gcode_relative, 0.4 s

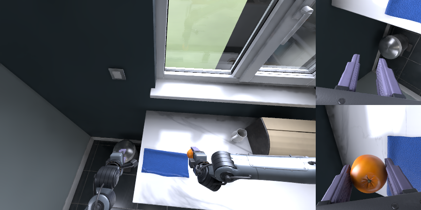R 392 -190 282, 57 0 -82, -82 1 -57, 58. L 392 186 281, 57 0 -82, -82 0 -57, 32. Base. Head 0 56. Camera 231 0 993, 56 0 -83, 0 -100 0

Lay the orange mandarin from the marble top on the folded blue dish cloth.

T1 G91 G1 X-2.8 Y58.8 Z-29.0 A0.2 B11.5 C0.2 S52.3
